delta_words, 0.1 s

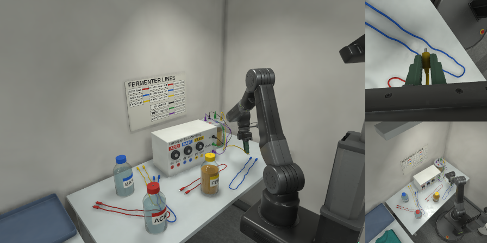R 375 633 1211, 11 97 -23, 10 -25 -96, 12. Base. Camera 1537, -1 33 94, 100 3 0

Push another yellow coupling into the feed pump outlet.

R left 14 down 3 near 6 tipaway 1 ccw 6 tipleft 6 close 12 B500500500
